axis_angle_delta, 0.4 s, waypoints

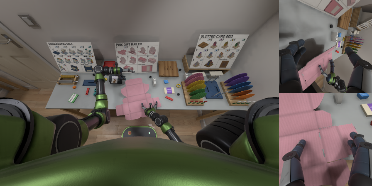R 375 -88 24, 78 -2 -62, 3 -100 7, 116, tips 0 -64 148, 12 70 147, -12 68 148. L 597 98 170, 20 -69 -69, 0 -71 71, 106, tips 0 62 145, 12 -61 146, -12 -60 147. Base. Head 0 64. Camera 94 0 846, 43 0 -90, 0 -100 0

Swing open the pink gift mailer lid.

right position: 0.7 5.9 0.2; rotation: -0.01 0.99 0.12 7.2; gripper: 12.5; thumb: 0.0 -0.8 -0.2; index: 0.0 0.0 0.0; middle: 0.0 0.3 -0.1
left position: -0.1 0.0 0.0; rotation: -0.02 0.04 -1.00 0.6; gripper: 10.6; thumb: 0.0 -0.1 0.0; index: 0.0 0.0 0.0; middle: 0.0 0.0 0.0
base: 0.0 0.1 0.0
head: 0.1 0.0
